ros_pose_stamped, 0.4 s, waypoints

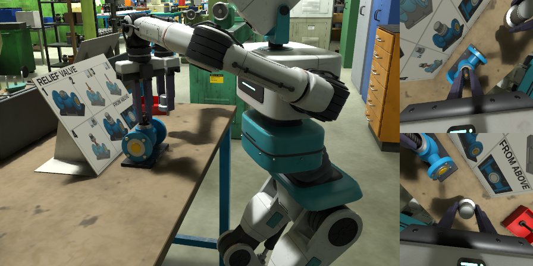R 358 -223 105, 0 0 -100, 31 -95 0, 52. L 453 -41 125, 0 0 -100, -93 -36 0, 19. Base. Camera 549 1021 463, -22 -91 -35, -97 25 -2
right_pose: {position: {x: 0.3584, y: -0.2230, z: 0.1046}, orientation: {x: -0.987, y: -0.159, z: 0.000, w: 0.001}}
right_gripper: {position: 0.0520}
left_pose: {position: {x: 0.4534, y: -0.0411, z: 0.1248}, orientation: {x: 0.825, y: -0.566, z: 0.000, w: 0.001}}
left_gripper: {position: 0.0191}
base: {forward: 0.0000, left: 0.0000, turn_left: 0.000}

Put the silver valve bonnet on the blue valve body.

right_pose: {position: {x: 0.3616, y: -0.2178, z: 0.1244}, orientation: {x: -0.987, y: -0.159, z: 0.001, w: 0.000}}
right_gripper: {position: 0.0420}
left_pose: {position: {x: 0.4534, y: -0.0411, z: 0.1238}, orientation: {x: 0.824, y: -0.566, z: 0.000, w: 0.001}}
left_gripper: {position: 0.0381}
base: {forward: -0.0001, left: 0.0000, turn_left: 0.000}
